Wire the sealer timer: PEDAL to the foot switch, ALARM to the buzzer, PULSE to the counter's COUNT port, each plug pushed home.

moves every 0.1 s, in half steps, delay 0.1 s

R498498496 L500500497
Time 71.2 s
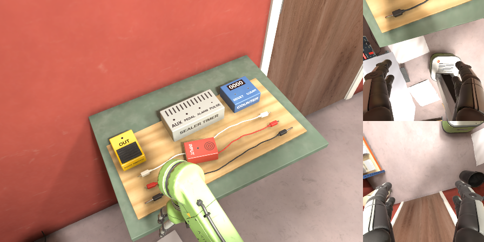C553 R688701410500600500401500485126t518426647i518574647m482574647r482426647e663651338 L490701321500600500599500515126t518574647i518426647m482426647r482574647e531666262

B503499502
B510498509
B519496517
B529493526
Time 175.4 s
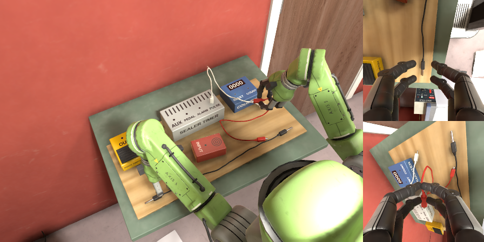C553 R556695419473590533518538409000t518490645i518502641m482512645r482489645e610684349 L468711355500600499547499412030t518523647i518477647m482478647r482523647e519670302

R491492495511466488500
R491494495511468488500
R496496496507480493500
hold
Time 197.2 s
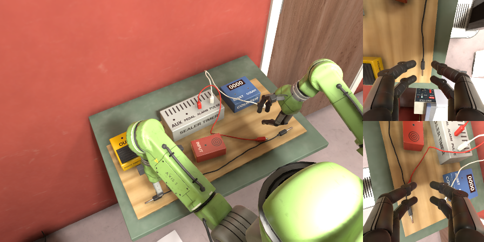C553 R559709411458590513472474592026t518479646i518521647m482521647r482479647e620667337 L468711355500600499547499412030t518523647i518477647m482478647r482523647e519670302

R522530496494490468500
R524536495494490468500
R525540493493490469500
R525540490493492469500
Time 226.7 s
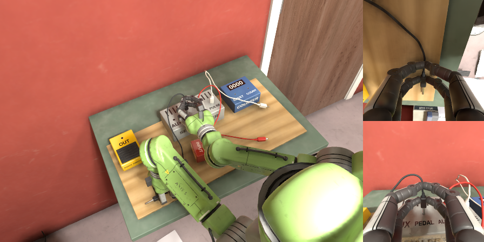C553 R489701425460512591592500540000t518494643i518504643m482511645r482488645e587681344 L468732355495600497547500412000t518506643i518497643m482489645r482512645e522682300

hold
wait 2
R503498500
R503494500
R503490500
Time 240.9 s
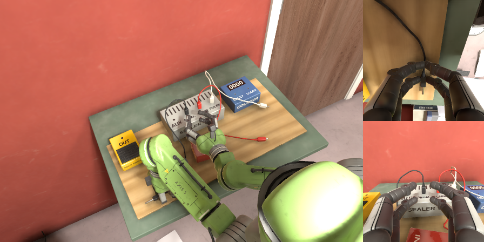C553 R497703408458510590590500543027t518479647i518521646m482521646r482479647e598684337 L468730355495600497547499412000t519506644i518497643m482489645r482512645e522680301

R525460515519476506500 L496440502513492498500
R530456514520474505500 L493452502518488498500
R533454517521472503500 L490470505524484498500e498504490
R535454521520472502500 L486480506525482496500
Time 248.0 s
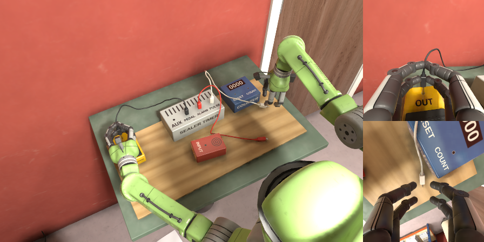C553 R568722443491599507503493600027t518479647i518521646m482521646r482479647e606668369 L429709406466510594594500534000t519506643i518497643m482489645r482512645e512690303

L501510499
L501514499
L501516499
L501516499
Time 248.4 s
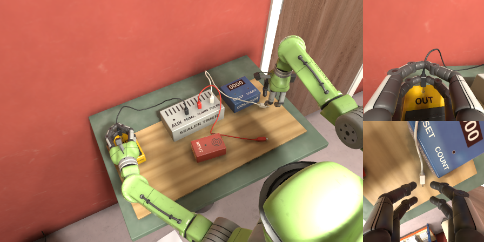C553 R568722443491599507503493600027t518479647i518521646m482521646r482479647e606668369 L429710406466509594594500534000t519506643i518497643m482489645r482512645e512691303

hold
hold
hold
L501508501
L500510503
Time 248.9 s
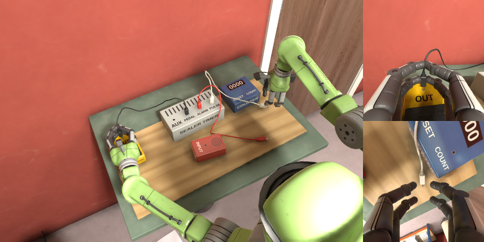C553 R568722443491599507503493600027t518479647i518521646m482521646r482479647e606668369 L429711406466509594594500534000t519506643i518497643m482489645r482512645e512691303

L500514503
L500516503
L500518503
L500520503
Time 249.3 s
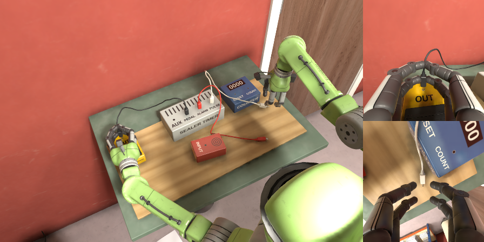C553 R568722442491599507503493600027t518479647i518521646m482521646r482479647e606668369 L429711406466509594594500534000t519506643i518497643m482489645r482512645e511691304

hold
hold
L500522500
L501522499
L501522499
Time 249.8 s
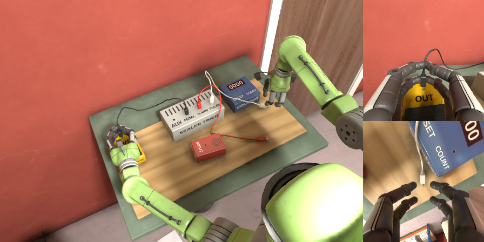C553 R569722442491599507503493600027t518479647i518521646m482521646r482479647e606668369 L429712406466509594594500534000t519506643i518497643m482489645r482512645e511691303

hold
hold
hold
hold
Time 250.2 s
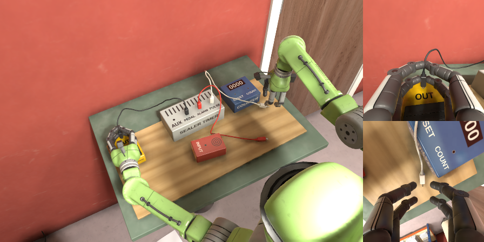C553 R568722443491599507503493600027t518479647i518521646m482521646r482479647e606668369 L429713406466509594594500534000t519506643i518497643m482489645r482512645e511691303

L501514499
L501516499
L501518499
L501518499
hold
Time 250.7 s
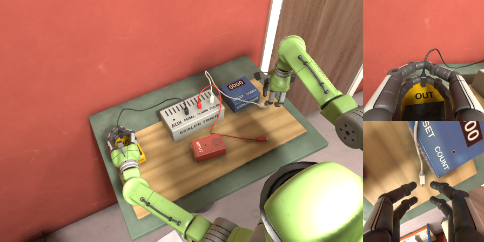C553 R568722443491599507503493600027t518479647i518521646m482521646r482479647e606668369 L429714406466509594594500534000t519506643i518497643m482489645r482512645e511691303

hold
hold
L501514499
L501518499
L501520499
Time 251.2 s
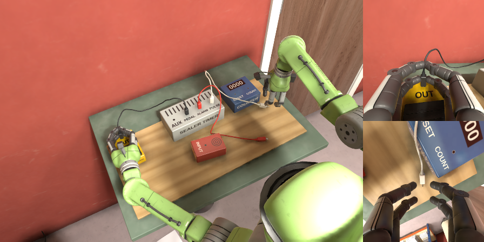C553 R568722443491599507503493600027t518479647i518521646m482521646r482479647e606668369 L429714406466509594594500534000t519506643i518497643m482489645r482512645e511691303

L503520497
hold
hold
L501520499
L503522500
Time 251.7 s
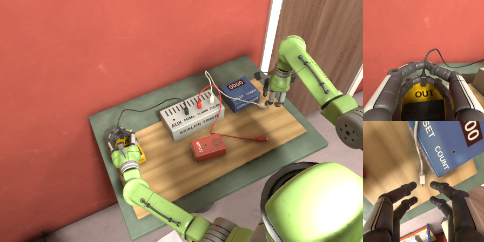C553 R568722443491599507503493600027t518479647i518521646m482521646r482479647e606668369 L429715406466508594594500534000t519506643i518497643m482489645r482512645e511692304

L501524499
L503526497
hold
hold
L501522499
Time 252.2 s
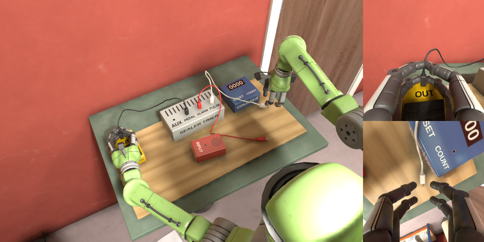C553 R569722443491599507503493600027t518479647i518521646m482521646r482479647e606668369 L429715406466508594594501534000t519506643i518497643m482489645r482512645e511692304

L500516500
L500512500
L500508500
L500504500
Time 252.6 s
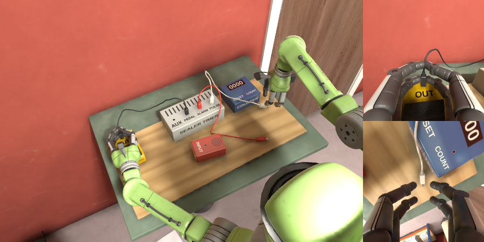C553 R568722443491599507503493600027t518479647i518521646m482521646r482479647e606668369 L429715406466509594594500534000t519506643i518497643m482489645r482512645e511691303

L501502499
L501500499
hold
hold
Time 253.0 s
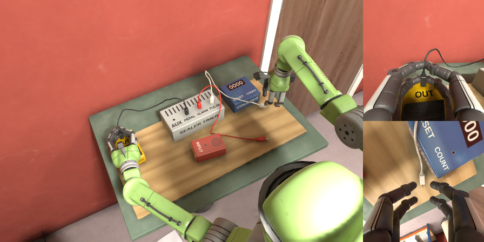C553 R568722443491599507503493600027t518479647i518521646m482521646r482479647e606668369 L429715406466509594594500534000t519506643i518497643m482489645r482512645e511691303

hold
L501498501
L503498500
L501496499
L501496499
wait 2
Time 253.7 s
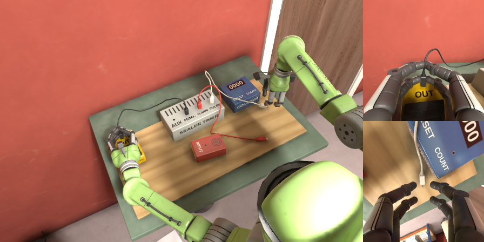C553 R568722443491599507503493600027t518479647i518521646m482521646r482479647e606668369 L429714406466510594594500534000t519506643i518497643m482489645r482512645e512691303

hold
hold
L501494499
hold
Lr500462476
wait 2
L501496499
Lr500463477
L501498499t500487493i500519488m500528485r500472485
Lt500503500i500499499m500508496r500492496
Lt500514503i500484503m500492501r500507501
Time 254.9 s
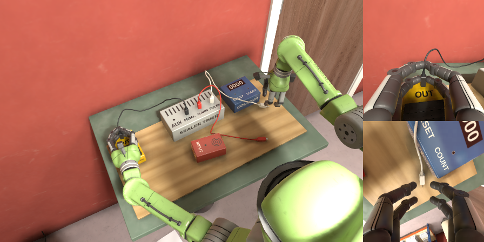C553 R568722443491599507503493600027t518479647i518521646m482521646r482479647e606668368 L429714406466509594594500534000t518506644i518497643m482488645r482512645e512691303

Lt500516503i500481504m500490501r500509501
Li500484504m500490502r500510502
Lt500504501i500493502m500495501r500505501
hold
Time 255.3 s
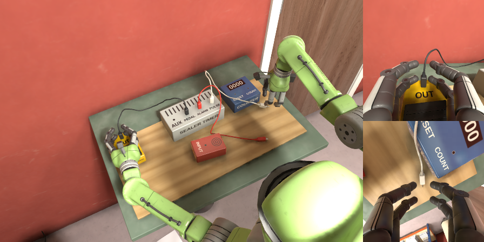C553 R568722443491599507503493600027t518479647i518521646m482521646r482479647e606668368 L429714406466509594594500534026t518522647i518480647m482479647r482521647e512691303

Lr500499500
Lm500501500
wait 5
L501500499
hold
hold
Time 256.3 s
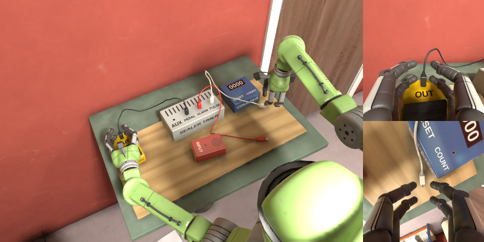C553 R568722443491599507503493600027t518479647i518521646m482521646r482479647e606668369 L429715406466510594594500534027t518521647i518479647m482479647r482521647e512691303

hold
L505494486
L510488474m500499500r500501500
L515478463
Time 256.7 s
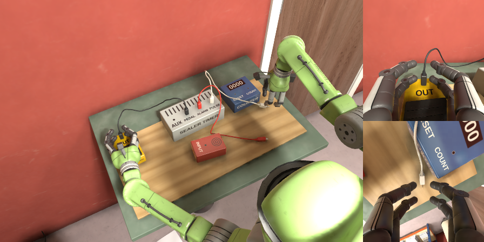C553 R568722443491599507503493600027t518479647i518521646m482521646r482479647e606668369 L430714403466510594594500534027t518521647i518479647m482479647r482521647e513692301

L519470455t500501500i500499500m500498500r500502500
L518466451
L516462453t500502500i500498500m500498500
L515458454496500499500t500503500i500497500m500497500r500502500
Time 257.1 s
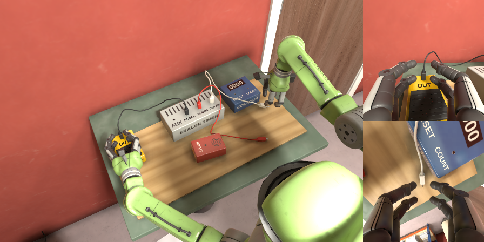C553 R568722443491599507503493600027t518479647i518521646m482521646r482479647e606668369 L433708394466510593594500534028t518522647i518478647m482478647r482523647e519692296

L517456458491502498500t500502500i500498500m500498500
L514452461490502496500t500504500i500496500m500496500r500504500
L511452461488500495500t500502500i500498500m500498500r500502500
L508450461486500495500t500505500i500495500m500495500r500505500
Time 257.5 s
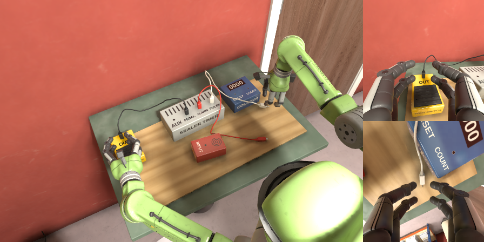C553 R568722443491599507503493600027t518479647i518521646m482521646r482479647e606668369 L436698384466518593594500534036t518526647i518474647m482474647r482526647e526689291

L508450461486500495500t500501500i500498500m500498500r500502500
L507450463487500496500t500505500i500495500m500495500r500505500
L506452467487500496500t500501500i500498500m500498500r500502500
L505464474490500496500t500504500i500496500m500496500r500504500
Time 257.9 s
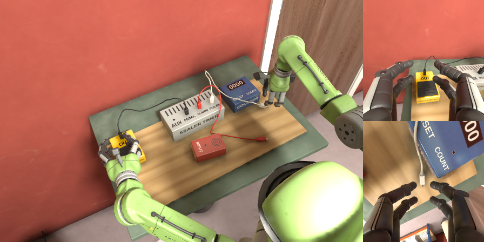C553 R568722443491599507503493600027t518479647i518521646m482521646r482479647e606668369 L437689377467527590594500534044t518530647i518470647m482470647r482530647e527686290

L505478483494502497500
L502488491
L501494496499500499500
L501498499
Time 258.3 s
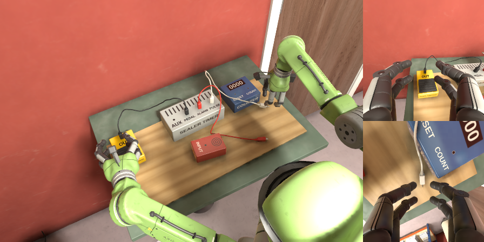C553 R568722443491599507503493600027t518479647i518521646m482521646r482479647e606668369 L438685374468532589594500534049t518533647i518468647m482467647r482532647e527684290

hold
R501500499
R501506499
R500514497
R498520496
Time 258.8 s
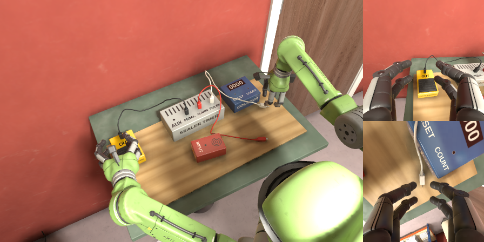C553 R568723443491599507503493600027t518479647i518521646m482521646r482479647e606668369 L438685374468532589594500534049t518533647i518468647m482467647r482532647e527684290

R498524493
R500528494
R500528497
R500520497
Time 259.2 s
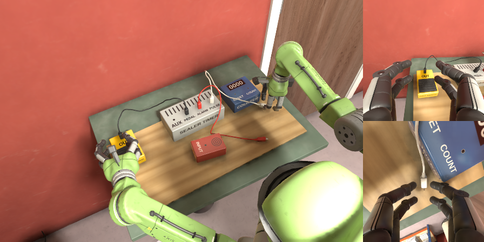C553 R568728442491599507503493600027t518479647i518521646m482521646r482479647e606670368 L438685375468532589594500534049t518533647i518468647m482467647r482532647e527684290

R501512499
R501506499
hold
hold
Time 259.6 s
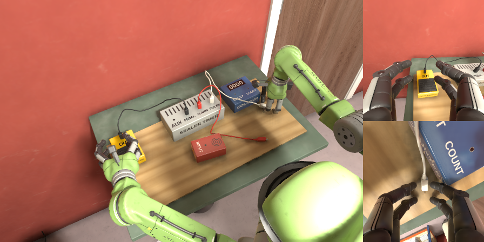C553 R567731442491599507503493600027t518479647i518521646m482521646r482479646e606671368 L438685374468532589594500534049t518533647i518468647m482467647r482532647e527684290

hold
R501502501t500501500i500499500
R502502504t500506498i500493498m500492498r500508498
Rt500515494i500480493m500480492r500521492
Rt500523489i500468484m500468483r500535483
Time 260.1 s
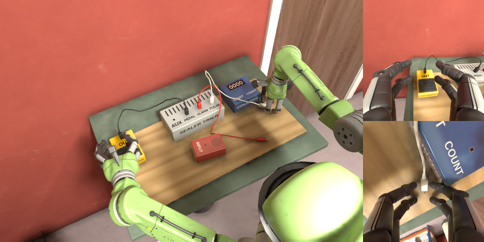C553 R567731442492599507502494600023t518481646i518520646m482520646r482479646e605671368 L438685374468532589594500534049t518533647i518468647m482467647r482532647e527684290

Rt500524488i500467481m500467481r500533480
Ri500470482m500476486r500524486
Rt500524488i500469482m500475486r500524486
hold
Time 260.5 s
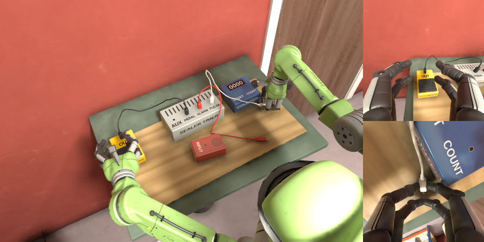C553 R567732443491599507503493600008t518488644i518512643m482505640r482495641e605671368 L438685375468532589594500534049t518533647i518468647m482467647r482532647e527684290

Rr500525485
Rt500522488i500468481
Ri500469482m500477485r500524485
R504498493t500521489i500469483m500477486r500523486
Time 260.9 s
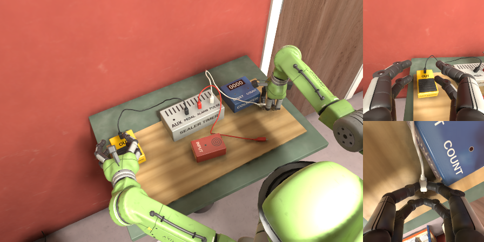C553 R567732443491599507503493600008t518489644i518512644m482505641r482495642e606671368 L438685375468532589594500534049t518533647i518468647m482467647r482532647e527684290

R506496484497502500500
R509494473496506502500
R511494464494510500500t500520489i500471483m500478487
R512498460494510500500i500471484m500479487r500522487
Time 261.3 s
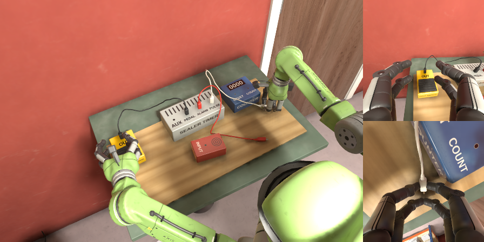C553 R568731440491599506505495600008t518488644i518512644m482505641r482495642e607671366 L438685375468532589594500534049t518533647i518468647m482467647r482532647e527684290

R511502461494510500500t500520490m500479488
R510504468494508500500i500472485r500521488
R506504479494506500500t500519490m500480488
R505502488
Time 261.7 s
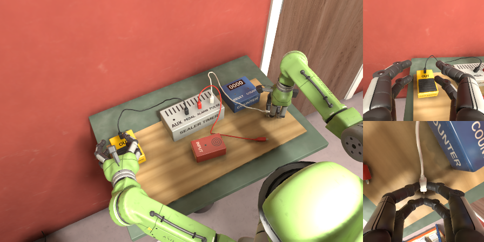C553 R570731431491600502512499599008t518488645i518512644m482505642r482495642e609672360 L438685374468532589594500534049t518533647i518468647m482467647r482532647e527684290

R503500494
Ri500473485r500520488
hold
Rt500518491i500475487m500482490r500519489
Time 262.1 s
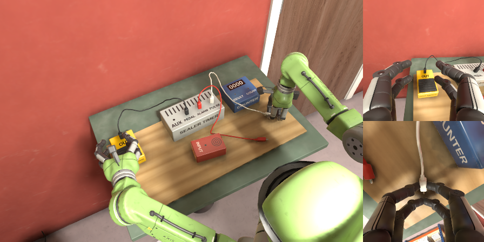C553 R571732430491600501513500599008t518488645i518512644m482505642r482495642e609672360 L438685375468532589594500534049t518533647i518468647m482467647r482532647e527684290

Rt500509497i500487495m500491496r500510496
Rt500499500i500499500m500499500r500501500
Ri500501500m500501500r500499500
Rt500499499i500501499m500501499r500499499
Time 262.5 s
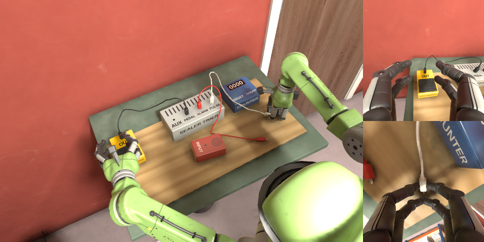C553 R571732430491600501513500599010t518487645i518513644m482506642r482494643e609672360 L438685374468532589594500534049t518533647i518468647m482467647r482532647e527684290

Rt500499499i500502499m500501499r500498499
Rt500497500i500503500m500503500r500497500
Rt500493501i500508501m500510502r500490502
Ri500507502m500512503r500489503
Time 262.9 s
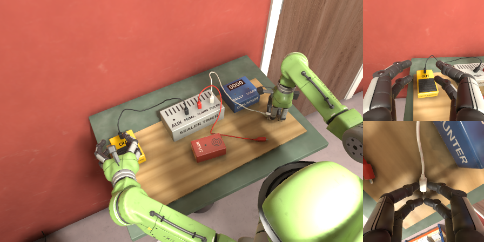C553 R571732430491600501513500599016t518484645i518516644m482509642r482491642e609672360 L438685375468532589594500534049t518533647i518468647m482467647r482532647e527684290

Rt500495501i500505502m500511503r500490503
Rm500507503r500493503
Ri500501501m500504502
Rt500499501
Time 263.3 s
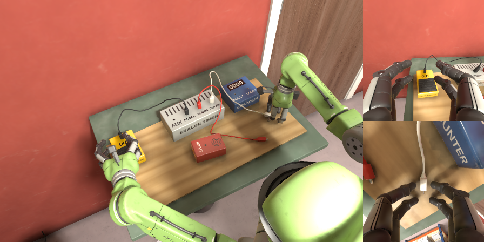C553 R571732430491600501513500599028t518478646i518522646m482520645r482480646e609672360 L438685375468532589594500534049t518533647i518468647m482467647r482532647e527684290

Rm500502501r500497501
hold
hold
R499500501m500502500r500497500
R493500502500500503500
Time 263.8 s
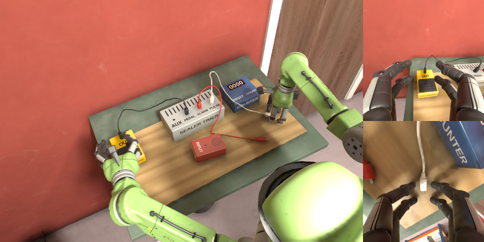C553 R571731430491600501513500599030t518477647i518523647m482522646r482478647e609672360 L438685374468532589594500534049t518533647i518468647m482467647r482532647e527684290

R486500501502500504500
R480496501502500507500m500502501
R475496501502500507500r500499501
R473496503502500507500t500501500
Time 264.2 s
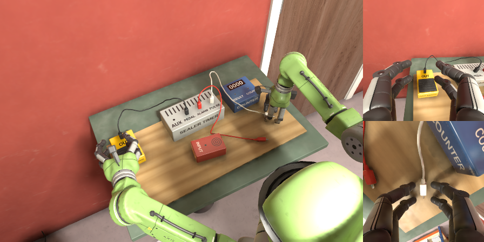C553 R566731431488599502513500599030t518477647i518523647m482524647r482476647e608672361 L438685375468532589594500534049t518533647i518468647m482467647r482532647e527684290

R475496501500500508500m500498500r500502500
R477496501500498508500
R482496502502498507500
R487496502502500504500
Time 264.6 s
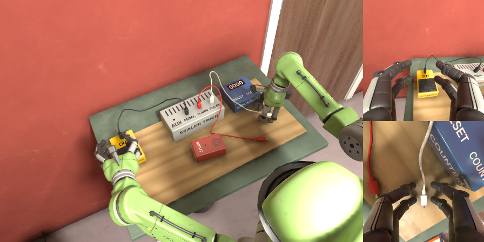C553 R561731432483599502512500599029t518478647i518523647m482523647r482477647e607671362 L438685375468532589594500534049t518533647i518468647m482467647r482532647e527684290

hold
R499498499
hold
hold
Rt500501500m500498500
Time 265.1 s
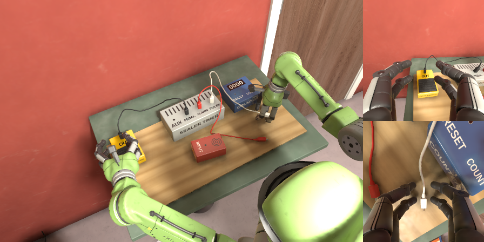C553 R560730432482598503513500599029t518478647i518523647m482522647r482477647e607671362 L438685375468532589594500534049t518533647i518468647m482467647r482532647e527684290

R501500499t500502499i500497499m500496499r500503499
R503502500t500508498i500489497m500488497r500511497
Rt500505500i500495500m500495500r500505500
Ri500497501m500496501r500503501
Rt500503501i500498501m500498501r500502501
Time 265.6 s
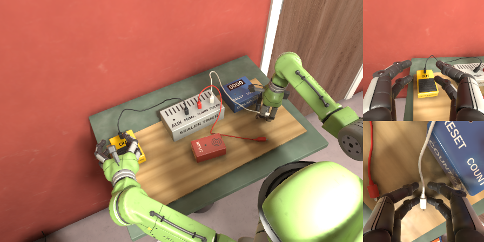C553 R560731432482598503513500599017t518484646i518516646m482515646r482484646e607672362 L438685375468532589594500534049t518533647i518468647m482467647r482532647e527684290

Rt500504500i500496500m500495500r500504500
Rt500505500i500496500m500495500r500504500
Rt500505500i500496500m500499500r500499500
Rt500504500i500496500m500500499r500499500
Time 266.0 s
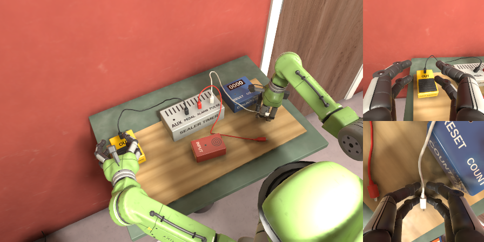C553 R560731432482598503513500599007t518489646i518512646m482513647r482485647e607672362 L438685374468532589594500534049t518533647i518468647m482467647r482532647e527684290

Rt500505500i500496500m500500499
Rt500505500i500496500
Rt500505500i500496500
Rt500505500i500495500
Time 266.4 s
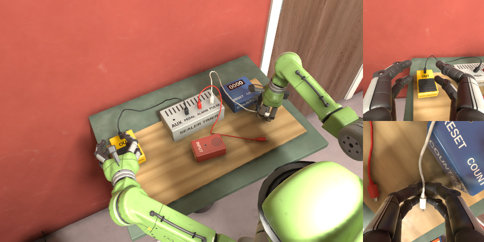C553 R560731432482598503513500599000t518494647i518509647m482513647r482484647e607672362 L438685375468532589594500534049t518533647i518468647m482467647r482532647e527684290

Rt500506500
Ri500493499
Rt500506497i500493497m500496498r500505498
Rt500517491i500477488m500479491r500521491
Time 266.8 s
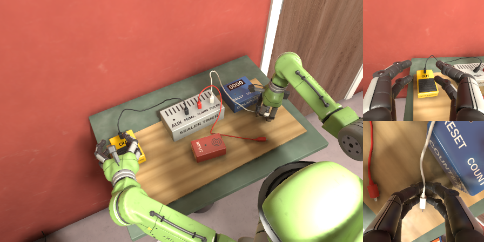C553 R560731432482598503513500599000t518496649i518509648m482513647r482484647e607672362 L438685375468532589594500534049t518533647i518468647m482467647r482532647e527684290

Rt500526483i500464476m500466481r500534481
Rt500530479i500459470m500461474r500539475
Rm500462475
Rt501528481r500538476
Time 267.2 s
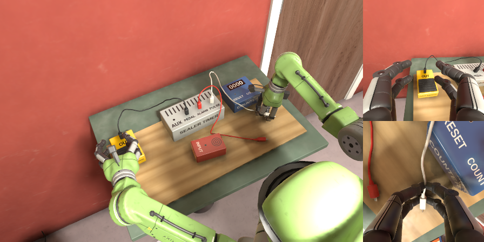C553 R560731432482598503513500599000t518500646i518506646m482510646r482487646e607672362 L438685375468532589594500534049t518533647i518468647m482467647r482532647e527684290

hold
hold
hold
hold
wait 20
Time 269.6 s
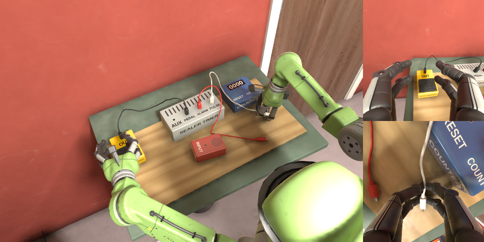C553 R560731432482598503513500599000t518500646i518506646m482510646r482487646e607672362 L438685375468532589594500534049t518533647i518468647m482467647r482532647e527684290

hold
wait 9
R500484497
R500466497501500501500
R500452503505504510500
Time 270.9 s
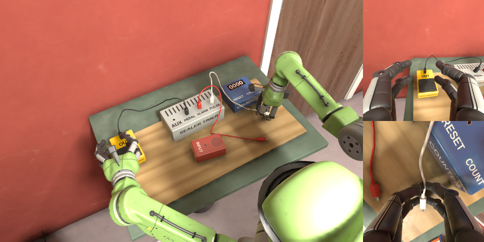C553 R560728432481598503513499599000t518500646i518506646m482510646r482487646e607670362 L438685375468532589594500534049t518533647i518468647m482467647r482532647e527684290

R502450507508510515500
R502458510511512518500
R500466511512512522500
R499472510512514525500
